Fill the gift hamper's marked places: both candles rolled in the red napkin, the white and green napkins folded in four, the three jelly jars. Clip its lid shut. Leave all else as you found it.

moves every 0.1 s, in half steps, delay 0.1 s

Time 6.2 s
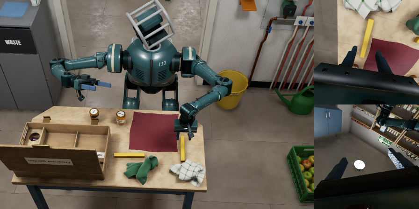C549 R447805541587471459550546574110e369854628 L545870516499600499400499501050e596829570

R543454432570482420500e526522416
R557472429577478427500
R570492427582478436500
R580514428585480446500
R587534433587486456500
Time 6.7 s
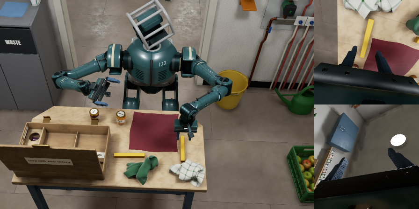C549 R462797522566452442536452580110e376858605 L545870516499600499400499501050e596829570

R588554440589492464500
R582572450591498475500
R571590458590504482500e543454448 Le500500500
R555602471591512488500e539448459
R536610483589518493500e537446467
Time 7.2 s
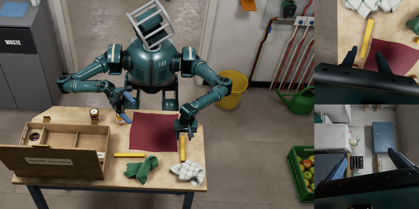C549 R484816509559495419512402515110e388848586 L545870516499600499400499501050e596829570

R514612497588526499500e534442475
R494610510587534501500e531444481
R476600524583538503500e526448489
R463588533577540504500e523456492
R456572541571542505500e519460497
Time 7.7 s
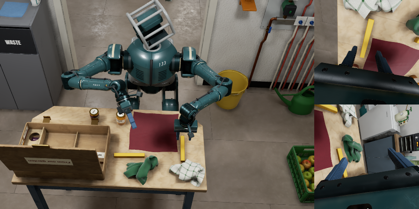C549 R484845511535560428502422437110e397834580 L545870516499600499400499501050e596829570

R453556548564542505500e516462500
R455540551557540506500e513466502
R457528550553538506500e511470503
R461518550547534507500e509472504
R467510549540530506500e506478503
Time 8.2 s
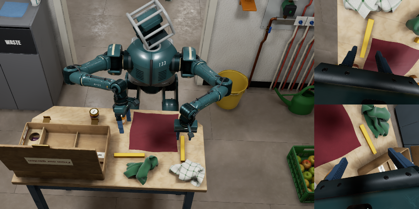C549 R472858524511592463474467409110e401824580 L545870516499600499400499501050e595829570

R470502545535528506500e506480503
R474498541532524505500e506482503
R480496535527520504500e505486504
R484494529521516505500e505488504
R487494523516514505500e504490503
